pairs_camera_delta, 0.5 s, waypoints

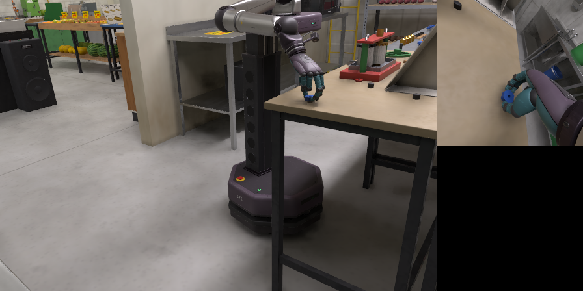R 300 -163 1168, 6 92 39, 47 32 -82, 27, tips 15 25 124, 24 66 125, 6 68 125, -10 40 65, -21 39 58. Base. Camera 1213, -6 -92 -40

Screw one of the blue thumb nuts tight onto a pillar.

position x=+11 y=-27 z=+1 rotation rx=-0.1 ry=-3.9 rz=-1.7 grip=-15 thumb thumb_x=+1 thumb_y=+12 thumb_z=-3 index index_x=-1 index_y=-4 index_z=-1 middle middle_x=+0 middle_y=-7 middle_z=-2 ring ring_x=+0 ring_y=+0 ring_z=-5 little little_x=+1 little_y=+0 little_z=-4
